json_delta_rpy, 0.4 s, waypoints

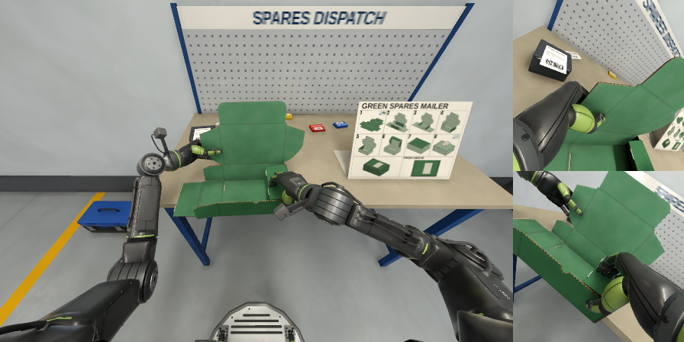R 440 -67 84, 26 22 -94, 90 30 31, 61, tips 15 9 124, 21 85 126, 4 85 125, -12 86 122, -27 85 110. L 601 138 139, 16 -95 -26, -98 -19 11, 0, tips 15 -39 123, 21 -50 125, 2 -51 125, -13 -51 121, -28 -53 109. Base. Head 0 45. Camera 103 0 532, 71 0 -71, 0 -100 0

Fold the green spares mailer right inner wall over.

{"right": {"position": {"x": -0.2, "y": 0.1, "z": -4.1}, "rotation": {"roll": -0.2, "pitch": 1.5, "yaw": 0.2}, "grip": 0.66, "thumb": {"thumb_x": 0.1, "thumb_y": 0.0, "thumb_z": 0.1}, "index": {"index_x": -0.1, "index_y": -0.2, "index_z": 0.0}, "middle": {"middle_x": -0.6, "middle_y": 1.3, "middle_z": 0.4}, "ring": {"ring_x": -0.7, "ring_y": 0.3, "ring_z": -0.3}, "little": {"little_x": -0.6, "little_y": 2.8, "little_z": -1.0}}, "left": {"position": {"x": -15.7, "y": -1.1, "z": -1.1}, "rotation": {"roll": 2.8, "pitch": -5.6, "yaw": -1.9}, "thumb": {"thumb_x": 6.6, "thumb_y": -39.7, "thumb_z": -24.7}, "index": {"index_x": -3.0, "index_y": 26.5, "index_z": -15.0}, "middle": {"middle_x": 3.3, "middle_y": 10.5, "middle_z": -6.0}, "ring": {"ring_x": 1.2, "ring_y": 5.5, "ring_z": -2.6}, "little": {"little_x": -0.1, "little_y": 2.4, "little_z": -0.4}}, "head": {"pan": -0.1, "tilt": 0.0}}
